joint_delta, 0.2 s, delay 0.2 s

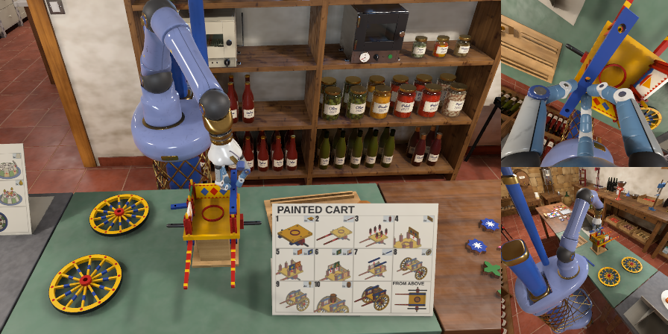R joints -23 33 7 90 1 54 119, 507 266 243, 0 11 -99, -1 -99 -11, 14, tips 0 -21 147, 8 8 144, -8 8 143. Torso joints 595. Base. Camera 1360 317 937, -80 1 -60, 2 100 -2

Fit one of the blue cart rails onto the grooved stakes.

R498497498511494484498486t500510496i497495497m502494498 B500500500
